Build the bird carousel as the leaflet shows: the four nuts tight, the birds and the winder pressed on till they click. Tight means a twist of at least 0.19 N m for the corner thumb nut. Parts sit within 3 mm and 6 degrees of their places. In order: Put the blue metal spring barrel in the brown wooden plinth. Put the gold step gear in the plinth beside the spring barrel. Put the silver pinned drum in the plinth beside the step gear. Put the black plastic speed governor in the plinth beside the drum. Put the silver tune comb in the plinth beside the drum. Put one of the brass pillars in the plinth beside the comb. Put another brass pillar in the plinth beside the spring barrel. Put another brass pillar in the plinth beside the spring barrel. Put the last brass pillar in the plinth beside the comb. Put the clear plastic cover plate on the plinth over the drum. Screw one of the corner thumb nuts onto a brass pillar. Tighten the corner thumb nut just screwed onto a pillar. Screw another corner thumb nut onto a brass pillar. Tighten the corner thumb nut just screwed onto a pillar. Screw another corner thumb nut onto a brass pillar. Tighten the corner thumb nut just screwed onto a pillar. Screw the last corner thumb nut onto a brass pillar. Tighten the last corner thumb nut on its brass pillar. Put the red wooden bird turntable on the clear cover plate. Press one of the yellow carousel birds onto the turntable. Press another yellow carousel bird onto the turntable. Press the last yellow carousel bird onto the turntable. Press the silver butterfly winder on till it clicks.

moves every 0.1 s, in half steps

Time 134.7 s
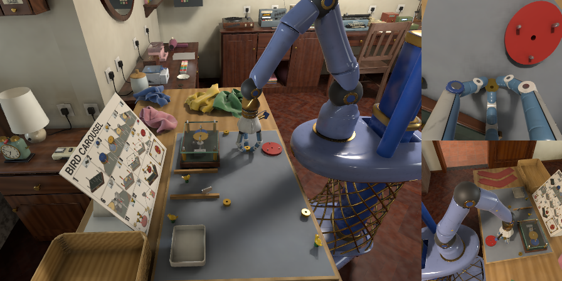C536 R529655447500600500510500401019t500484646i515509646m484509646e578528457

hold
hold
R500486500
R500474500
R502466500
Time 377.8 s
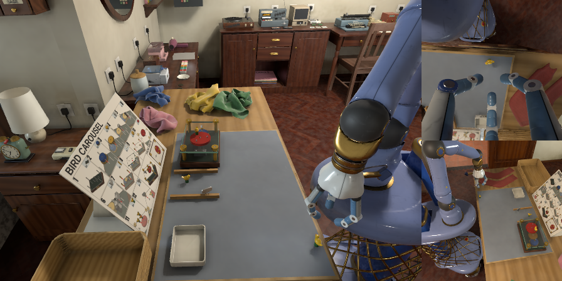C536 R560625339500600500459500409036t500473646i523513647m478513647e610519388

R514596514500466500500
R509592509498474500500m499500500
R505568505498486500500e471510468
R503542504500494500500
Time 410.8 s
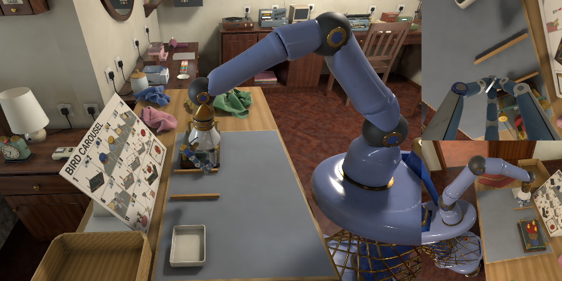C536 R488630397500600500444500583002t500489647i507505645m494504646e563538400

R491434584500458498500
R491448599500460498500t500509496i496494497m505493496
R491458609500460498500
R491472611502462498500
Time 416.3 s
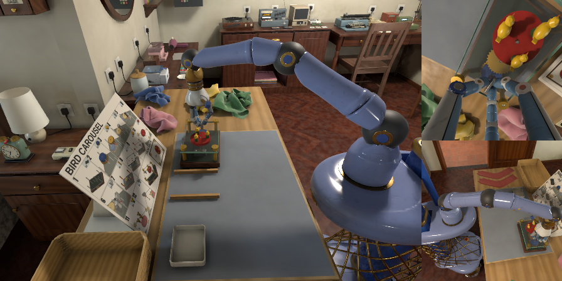C536 R482634464507600500400507503011t500485647i510506646m490506646e553563434

hold
hold
R500490500
R500476500i501500500
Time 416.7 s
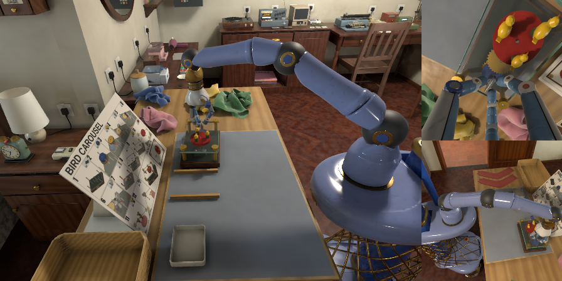C536 R482634464507600500400507503019t500482646i515509646m485509646e553563434

R501460496t500496500i505502500m496502500
R505448493500500502500
R507450491t500495500i505503500m495503500
R508460489500500502500t500491500i508505500m492505500
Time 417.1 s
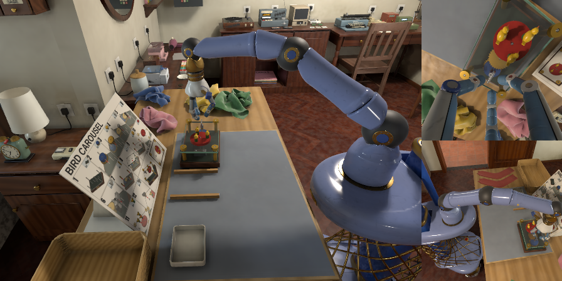C536 R483624463506600501400506503028t500478646i519511646m481511646e555559432

R506470487500500502500t500495500i504503500m495503500
R508474487499500504500t500492500i508505500m492504500
R508476487t500497500i503502500m496502500
R510476486500500502500t500492500i507504500m493504500
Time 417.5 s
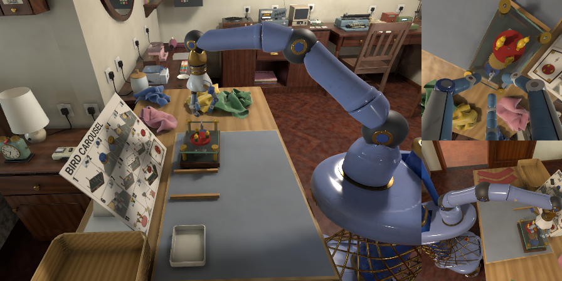C536 R485618460503600500400503503045t500469646i526515646m474515646e559553431

R508476485500500502500t500496500i504502500m496502500
R508476485499500504500t500492500i508504500m493504500
R508478487t500496500i504502500m496502500
R508480487500500502500t500492500i507504500m493504500
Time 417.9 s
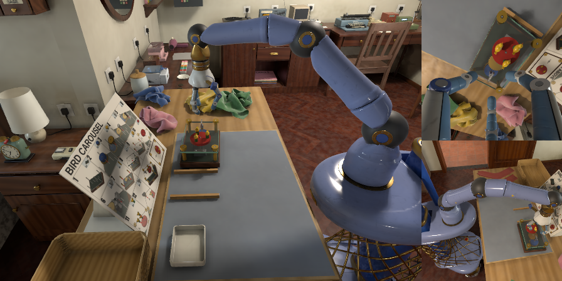C536 R486613457501600500400501503060t500462646i533519647m467519647e563548429

R504486489500500502500t500489500i510506500m490506500
R501492496t500485500i514508500m486508500
Rt500485500i514508500m486508500
hold
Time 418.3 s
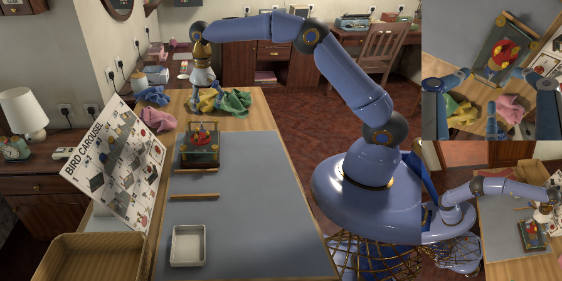C536 R487611456500600500400500503089t500447646i546526647m454526647e564546428

hold
hold
hold
hold
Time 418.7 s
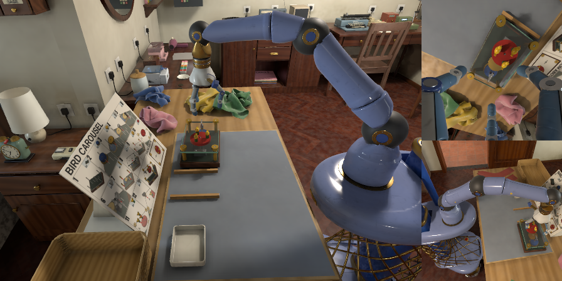C536 R487611456500600500400500503100t500442646i550529647m450529647e564546428

hold
hold
hold
hold
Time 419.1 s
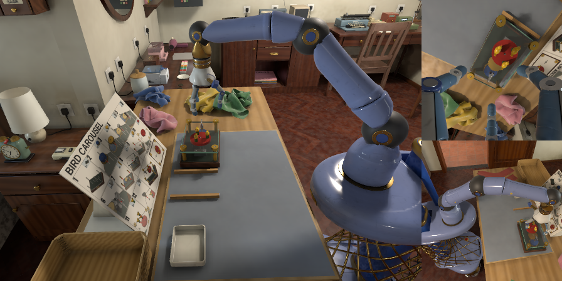C536 R487611456500600500400500503100t500442646i550529647m450529647e564546428

done
